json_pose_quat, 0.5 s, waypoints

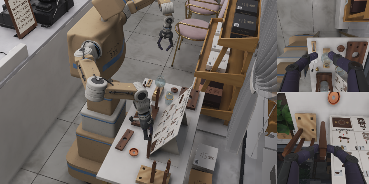R 441 -416 231, 27 0 -96, 1 100 0, 11, tips 0 -15 144, 0 13 145. L 318 348 281, 0 0 -100, 100 4 0, 21, tips 0 19 146, 0 -19 147. Base. Camera 650 -1474 1483, -20 72 -66, 95 31 5
{"right": {"position": [0.441, -0.416, 0.231], "rotation": [0.134, 0.003, 0.991, 0.001], "gripper": 0.011, "thumb": [0.000, -0.015, 0.144], "index": [0.000, 0.013, 0.145]}, "left": {"position": [0.318, 0.348, 0.281], "rotation": [0.002, -0.693, -0.721, 0.000], "gripper": 0.021, "thumb": [0.000, 0.019, 0.146], "index": [0.000, -0.019, 0.147]}, "base": [0.000, 0.000, 0.000]}

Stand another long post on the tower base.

{"right": {"position": [0.372, -0.290, 0.232], "rotation": [0.130, 0.002, 0.992, 0.004], "gripper": 0.000, "thumb": [0.000, 0.013, 0.129], "index": [0.000, -0.027, 0.118]}, "left": {"rotation": [0.001, -0.693, -0.721, 0.000], "thumb": [0.000, 0.020, 0.146], "index": [0.000, -0.018, 0.146]}}
